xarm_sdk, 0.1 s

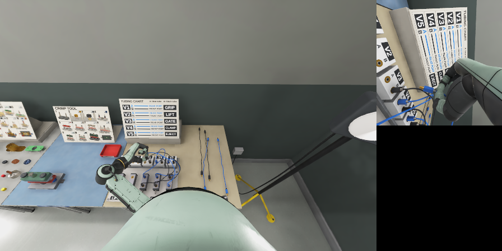R 503 247 186, 27 -68 -68, 96 15 23, 0, tips 23 48 129, 25 62 131, 8 54 76, -13 52 67. Base. Head 0 49. Camera 108 0 903, 66 0 -75, 0 -100 0
arm.set_servo_cartesian([502.9, 246.5, 186.3, 161.5, 44.0, 85.9])
arm.set_gripper_position(0)
arm.move_thumb(22.8, 47.5, 128.5)
arm.move_index(25.4, 61.8, 131.2)
arm.move_middle(8.1, 53.7, 75.6)
arm.move_ring(-13.4, 52.2, 66.9)
base.move(0.0, 0.0, 0.0)
head.move(0.1, 48.8)

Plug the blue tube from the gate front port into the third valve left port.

arm.set_servo_cartesian([505.6, 265.8, 178.0, 165.9, 52.1, 90.6])
arm.set_gripper_position(3)
arm.move_thumb(25.7, 68.4, 115.6)
arm.move_index(30.3, 40.8, 115.2)
arm.move_middle(8.1, 53.7, 75.7)
arm.move_ring(-13.4, 51.9, 66.2)
base.move(-0.1, 0.0, 0.0)
